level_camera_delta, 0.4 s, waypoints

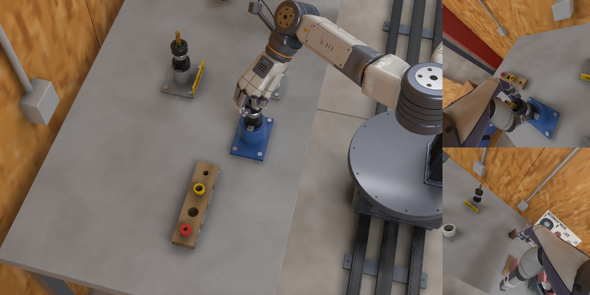R 214 886 1122, 0 100 0, -97 0 26, 96, tips 15 -12 123, 21 106 124, 4 106 125, -13 107 122, -28 104 102. L 49 1035 755, 1 100 0, 73 -1 68, 34, tips 17 -23 124, 24 -71 125, 6 -73 125, -10 -40 62, -21 -40 56. Camera 1184, -2 85 52, 100 2 0

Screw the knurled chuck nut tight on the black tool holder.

R500500500500500500500 L502500500500602501485t500473492i498512497m500515496r500500496l500500497
